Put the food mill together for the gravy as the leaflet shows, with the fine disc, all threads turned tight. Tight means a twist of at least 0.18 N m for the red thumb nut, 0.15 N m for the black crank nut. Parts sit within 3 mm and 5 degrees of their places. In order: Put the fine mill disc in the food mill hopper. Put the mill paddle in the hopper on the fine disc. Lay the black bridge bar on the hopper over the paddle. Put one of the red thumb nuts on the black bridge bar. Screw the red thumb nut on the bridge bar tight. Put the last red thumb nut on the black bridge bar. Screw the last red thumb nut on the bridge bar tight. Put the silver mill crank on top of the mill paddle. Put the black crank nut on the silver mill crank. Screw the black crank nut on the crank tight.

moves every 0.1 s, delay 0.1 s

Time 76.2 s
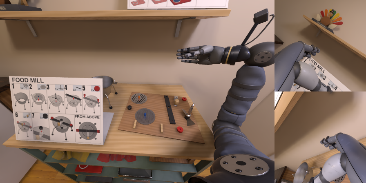C535 R554525360402515513515511598096t515488623i521606624m504606625r487607622l472604602e603595314 L397524276551510585579534449096t515512623i521394624m504394625r487393622l472396602e385608209

hold
R499500500
R496498499500499501500
R490495496500496503500e500499501
R484491494499494506500e500498501
R478488491498492508500e500497502
R472486488497489510500e499496503
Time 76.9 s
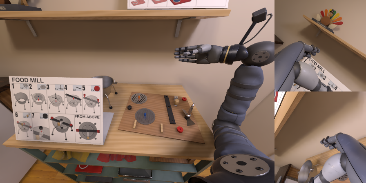C535 R549523358401510508509512599096t515488623i521606624m504606625r487607622l472604602e603594315 L397524276551510585579534449096t515512623i521394624m504394625r487393622l472396602e385608209

R468484484495486513500e498496504
R465481480492483515500e499495504
R463480477489481516500e500493505
R462479473486479517500e499493505
R463478471481477519500e499493505
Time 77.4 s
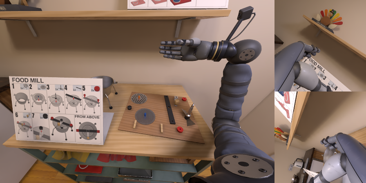C535 R532512348403486481478523595096t515488623i521606624m504606625r487607622l472604602e602591317 L397524276551510585579534449096t515512623i521394624m504394625r487393622l472396602e385608209

R466477470476475519500e499492505
R470478472471473519500e499492505
R473478476465472519500e499492505
R475481483460472517500e499491505
R477483491455472515500e500490505
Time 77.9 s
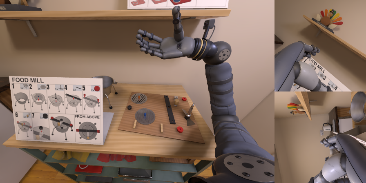C535 R516500333427444459433542562096t515488623i521606624m504606625r487607622l472604602e602587320 L397524276551510585579534449096t515512623i521394624m504394625r487393622l472396602e385608209

R479488501450472514500e500490504
R479493510445472512500e499490505
R479499519442473510500e500488505
R478506524439474508500
R476513525438476506500
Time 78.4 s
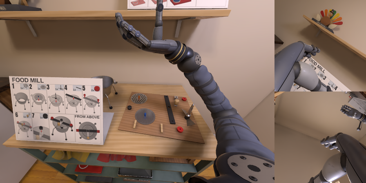C535 R504492336462408512411533469096t515488623i521606624m504606625r487607622l472604602e601581322 L397524276551510585579534449096t515512623i521394624m504394625r487393622l472396602e385608209

R476517522440477505500
R477521518442480504500
R478524512445482503500
R480526506448485501500
R482528501450487500500e500478504
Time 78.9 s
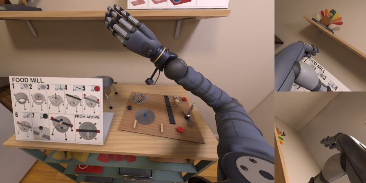C535 R491503350450458576432463436096t515488623i521606624m504606625r487607622l472604602e601572326 L397524276551510585579534449096t515512623i521394624m504394625r487393622l472396602e385608209

R484530498453490499500e500478503
R487531494456493498500e500478502
R490532491458496497500e499479502
R494533490461498496500e500482501
R496533488465499495500e501483500 Le500500500
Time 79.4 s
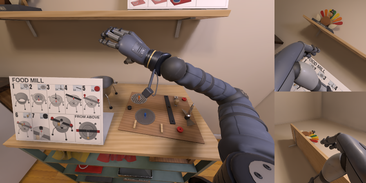C535 R483523348438528573440424478096t515488623i521606624m504606625r487607622l472604602e600560328 L397524276551510585579534449096t515512623i521394624m504394625r487393622l472396602e385608209

R499531488468501495500e502483498
R502528488471503494500e500484499
R504526489475504494500e501488499
R504522489479504495500e500489499
R505519491483504495500e502492499
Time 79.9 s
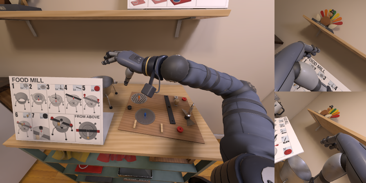C535 R483541341444569546433430524096t515488623i521606624m504606625r487607622l472604602e601552327 L397524276551510585579534449096t515512623i521394624m504394625r487393622l472396602e385608209

R505515492486504496500e502493499
R504511494490503497500e502495499
R502507496494502498500e500497500
R501503498497501499500e500498500
R500501500499500499500
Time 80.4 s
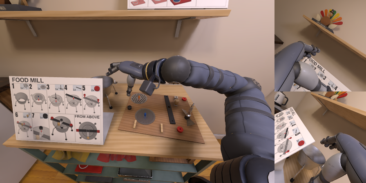C535 R485549337451581532431442543096t515488623i521606624m504606625r487607622l472604602e601549327 L397524276551510585579534449096t515512623i521394624m504394625r487393622l472396602e385608209

hold
hold
hold
R500498499 L500499500
R500495499e500495500 L500495500e500495500
R500490500e501490500 L500490500e501490500
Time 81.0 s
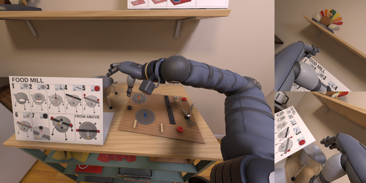C535 R485549336452582531431443544096t515488623i521606624m504606625r487607622l472604602e601549327 L397524276551510585579534449096t515512623i521394624m504394625r487393622l472396602e385608209

R501485500e501484499 L500484499e501485500
R501480500e501480500 L500480499e500480500
R500475500e499477500 L500475500e497475499
R500474500e499477501 L500475500e496474499
R500477500e499479500 L500477500e498477500
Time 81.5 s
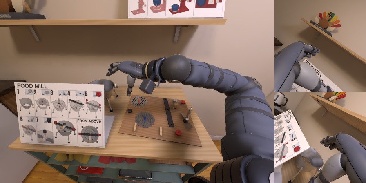C535 R485548336452582531431443544096t515488623i521606624m504606625r487607622l472604602e601548327 L396523276551510585579534449096t515512623i521394624m504394625r487393622l472396602e384607209

R500480500e500480500 L501479500e500479500
R500480500e500480500 L501479500e501480500
R500477500e500478500 L500478500e500478500
R500478500e500478500 L500479500e500479500
R500479500e500479500 L500479500e500479500
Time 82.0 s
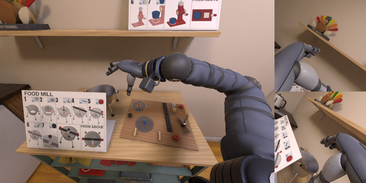C535 R485547336452582531431443544096t515488623i521606624m504606625r487607622l472604602e601548327 L397522276551510585579534449096t515512623i521394624m504394625r487393622l472396602e383606208

R500479500e500480500 L500479500e500479500
R500480500e500480500 L500480500e501480500
R500481500e501480500 L500480500e501481500
R500479500e500479500 L500478500e500479500
R501479500e501479500 L500479499e500479501
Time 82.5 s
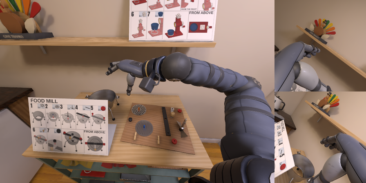C535 R485547336452582531431443544096t515488623i521606624m504606625r487607622l472604602e601548327 L396522276551510585579534449096t515512623i521394624m504394625r487393622l472396602e384606208

R500479499e500479500 L501480499e500480500
R500480499e500480500 L501480500e500480500
R500479500e500480500 L500479500e500479500
R500480500e501480500 L500480500e501480500
R500483500e501481499 L500483500e503483501
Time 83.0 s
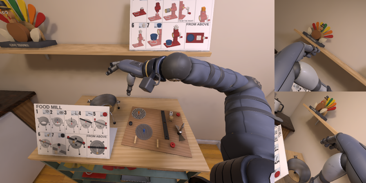C535 R485547336452582531431443544096t515488623i521606624m504606625r487607622l472604602e601548327 L397522276551510585579534449096t515512623i521394624m504394625r487393622l472396602e383606208

R500488500e502484499 L500487500e505488501
R500493500 L500493500e504494501
hold
hold
hold
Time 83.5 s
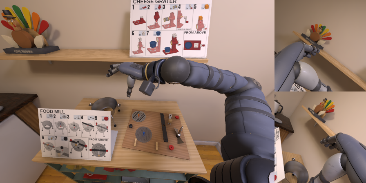C535 R485549336452582531431443544096t515488623i521606624m504606625r487607622l472604602e601549327 L397524276551510585579534449096t515512623i521394624m504394625r487393622l472396602e385608209

hold
hold
B500500502
B500500507
B500500515
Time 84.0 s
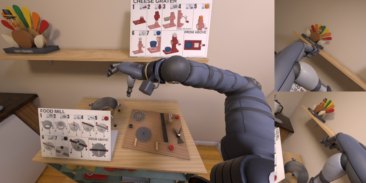C535 R485549336452582531431443544096t515488623i521606624m504606625r487607622l472604602e601549326 L397524276551510585579534449096t515512623i521394624m504394625r487393622l472396602e385608209

B500500523
L499500499 B500500531
B500500538
L499500499 B500500545
B500500551
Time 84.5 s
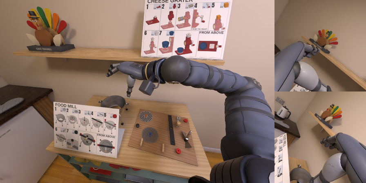C535 R485549336452582531431443544096t515488623i521606624m504606625r487607622l472604602e603549325 L397524276551510585579534449096t515512623i521394624m504394625r487393622l472396602e385608211

R499500500 L500500499 B500500557
B500500562
B500500567
B500500572
L500499499 B500500576
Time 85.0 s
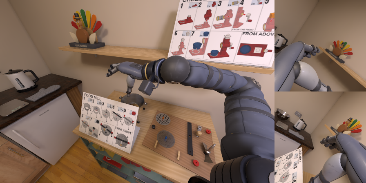C535 R485549336452582531431443544096t515488623i521606624m504606625r487607622l472604602e604549324 L397524276551510585579534449096t515512623i521394624m504394625r487393622l472396602e385608212

R500499499 B500500579
B500500581
B500500583
B500500584
L500500499 B500500584
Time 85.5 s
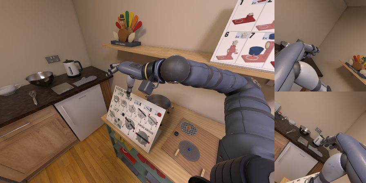C535 R485549336452582531431443544096t515488623i521606624m504606625r487607622l472604602e604549324 L396524276551510585579534449096t515512623i521394624m504394625r487393622l472396602e385608213

B500500583
B500500582
B500500580
B500500578
B500500574
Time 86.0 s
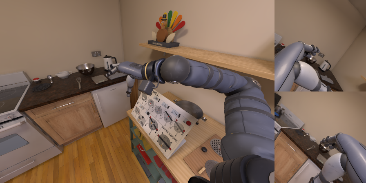C535 R485549336452582531431443544096t515488623i521606624m504606625r487607622l472604602e604549324 L396524275551510585579534449096t515512623i521394624m504394625r487393622l472396602e385608212

B500500570
B500500565
B500500560
L501500501 B500500554
B500500547
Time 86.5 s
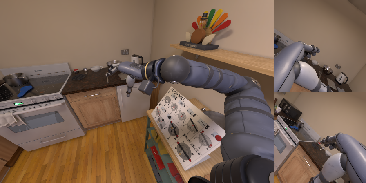C535 R485549336452582531431443544096t515488623i521606624m504606625r487607622l472604602e603549325 L396524276551510585579534449096t515512623i521394624m504394625r487393622l472396602e385608211

R501500500 B500500541
B500500534
B500500527
R501500500 L501499501 B500500518
B500500511
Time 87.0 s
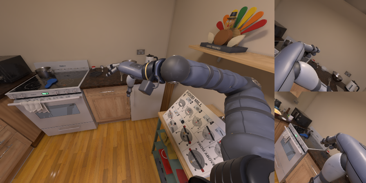C535 R485549336452582531431443544096t515488623i521606624m504606625r487607622l472604602e602549326 L396524276551510585579534449096t515512623i521394624m504394625r487393622l472396602e385608210

R502500501 B502500503
B509500494
B522500484
L499501504 B535499475
L498502509 B547499468
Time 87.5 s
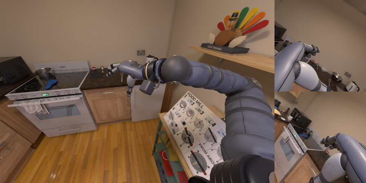C535 R485548337451582532431442543096t515488623i521606624m504606625r487607622l472604602e600549328 L397524276551510585579534449096t515512623i521394624m504394625r487393622l472396602e385608208

B555498463
B560498460
B561498458
B560498460
B555498463
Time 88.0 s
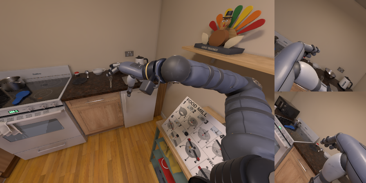C535 R485549336452582531431443544096t515488623i521606624m504606625r487607622l472604602e601549325 L397524276551510585579534448096t515512623i521394624m504394625r487393622l472396602e387608204

B547498469
B536499476
B523499486
L502498493 B509500494
B501500495
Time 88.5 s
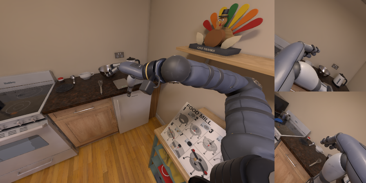C535 R485550336452582530431443544096t515488623i521606624m504606625r487607622l472604602e602549324 L397524276551511585579533448096t515512623i521394624m504394625r487393622l472396602e385607207

R501498494 L501499493 B499500489
B499500479
L500501504 B500500470
R501501504 B500500462
L502500502 B500500455
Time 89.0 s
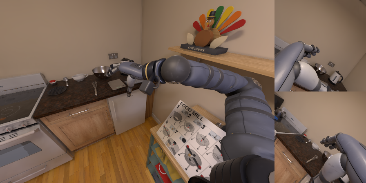C535 R485549336452582531431443544096t515488623i521606624m504606625r487607622l472604602e600549328 L397524276551510585579534449096t515512623i521394624m504394625r487393622l472396602e385608207

L502499499 B500500448
B500500441
R501500500 B500500435
L500500502 B500500431
B500500427
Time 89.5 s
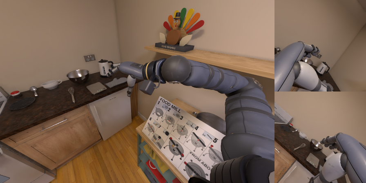C535 R486549337452582531431443544096t515488623i521606624m504606625r487607622l472604602e599549329 L397524276551510585579534449096t515512623i521394624m504394625r487393622l472396602e385608206

B500500423
B500500420
R501499499 B500500418
B500500417
B500500417
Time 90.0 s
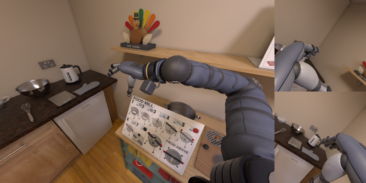C535 R486549337452582531431443544096t515488623i521606624m504606625r487607622l472604602e598549329 L397524277551510585579534448096t515512623i521394624m504394625r487393622l472396602e385608205

B500500418
B500500419
B500500422
B500500426
R500500499 B500500431
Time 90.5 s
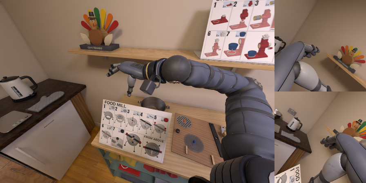C535 R486549337452582531431443544096t515488623i521606624m504606625r487607622l472604602e599549329 L397524277551510585579534448096t515512623i521394624m504394625r487393622l472396602e385608205

B500500436
B500500442
B500500448
B500500455
R499500500 L499500499 B500500463
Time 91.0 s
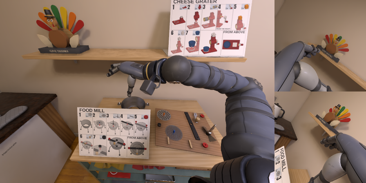C535 R486549336452582531431443544096t515488623i521606624m504606625r487607622l472604602e600549328 L397524277551510585579534448096t515512623i521394624m504394625r487393622l472396602e385608207

B500500471
L499500499 B500500479
R499500499 B500500488
R499500499 L500500498
hold
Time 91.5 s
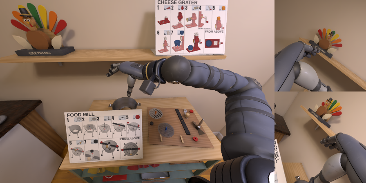C535 R485549336452582531431443544096t515488623i521606624m504606625r487607622l472604602e601549326 L397524276551510585579534449096t515512623i521394624m504394625r487393622l472396602e385608209

hold
hold
L500500501
hold
hold
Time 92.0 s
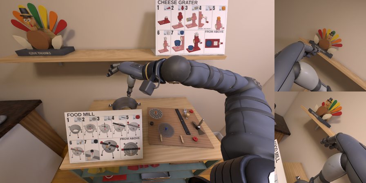C535 R485549336452582531431443544096t515488623i521606624m504606625r487607622l472604602e601549326 L397524276551510585579534449096t515512623i521394624m504394625r487393622l472396602e385608209

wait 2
Ri499500500m500490500r500497501
Ri497500500m500466493r500476499l501488505
Ri495500500m501445471r501442481l505457504
Ri495500500m502450457r502439455l507437481
Rm502472461r502461450l505449456
Rm501491479l503477457
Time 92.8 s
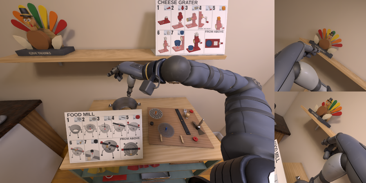C535 R485549336452582531431443544075t515488623i517605624m505552599r488551604l476562606e601549326 L397524276551510585579534449096t515512623i521394624m504394625r487393622l472396602e385608209

Rm501497492r501499488
Rm500500494l500501491
Rr501500498l500501497
Rr500501496l500500497
hold
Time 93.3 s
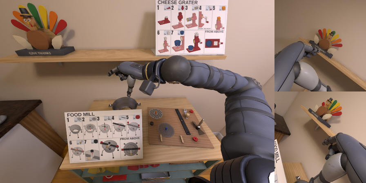C535 R485549336452582531431443544072t515488623i515605624m506544575r490540570l478539561e601549326 L397524276551510585579534449096t515512623i521394624m504394625r487393622l472396602e385608209

hold
Rr500500499
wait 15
R503503501499498497500t500505502i500489502
R508508504498495494500t500512502i500483502
R520521509498491490500t500511501i500484501
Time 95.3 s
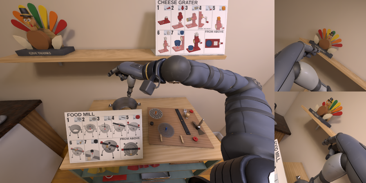C535 R485549336452582531430443544072t515488623i515605624m506544574r490540566l478539559e602549326 L397524276551510585579534449096t515512623i521394624m504394625r487393622l472396602e385608209

R532534513497488488500t500512500i500489500
R539541515496487488500t500509500i500489500
R542543516495487489500t500511500i500488500
R541544516495488490500t500511500i500489500
R540544516496488490500t500510500i500489500
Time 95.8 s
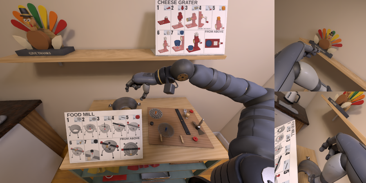C535 R503568343466593516412463530041t515506625i515580626m506544574r490540566l478539559e615555314 L397524276551510585579534449096t515512623i521394624m504394625r487393622l472396602e385608209

R540544516496488490500t500510500i500495500
R540545516495488491500t500509500i500495500
R541545516495488491500t500501500
R541545517495488492500t501505499i501490498m500500499r500500499
R540545516494488492500t500503500i500499500m500500501r500500499
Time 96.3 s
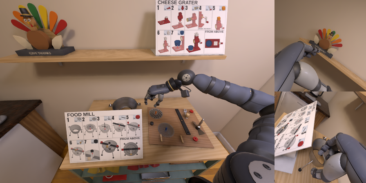C535 R525592351480598501403480512022t515520625i515570626m506544574r490540566l478539559e623558305 L397524276551510585579534449096t515512623i521394624m504394625r487393622l472396602e385608209

R540544516494488492500t500507499i500495499m500499500
R540544516493488492500t501514497i501490497m500500498r500500497l501501498
R540545516493488493500t499501500i499503500m500500501r500500501l501500500e490507514
R537547514493487493500m500500501r500500501l500500501e487509516
R532547511493488493500e483512520
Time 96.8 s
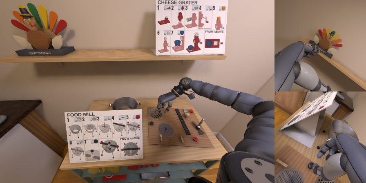C535 R548617358495599485401493492006t516530623i516560623m506543573r490540564l479539558e620562308 L397524276551510585579534449096t515512623i521394624m504394625r487393622l472396602e385608209

R521546504494491495500
R510539499496493496500t500499500
R503528496498496497500
R500516496499498499500
R499507498
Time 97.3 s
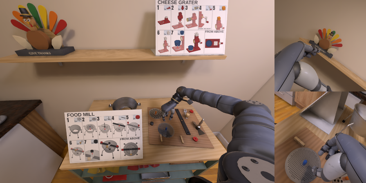C535 R558638360506597475403500477017t515524624i515569625m506543574r490540566l478539560e613569315 L397524276551510585579534449096t515512623i521394624m504394625r487393622l472396602e385608209

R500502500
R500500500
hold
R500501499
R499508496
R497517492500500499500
